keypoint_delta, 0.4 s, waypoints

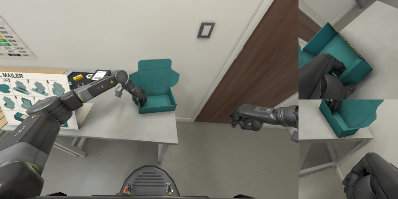R 370 397 203, 0 100 0, -57 0 82, 0, tips 21 44 81, 17 48 124, 6 44 74, -10 40 67, -22 39 60. L -65 507 412, -7 100 0, -100 -7 7, 3, tips 16 -38 123, 19 -57 124, 3 -55 122, -13 -53 120, -27 -58 109. Base. Camera 1383, 0 75 67, 100 0 0

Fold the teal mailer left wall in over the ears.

R500500499502500497497500504t501501500i500499499m500501500r500500500l501500501 L485500527506501504496500499t499475489i501513495m501510494r500500500l500499500 B500500500
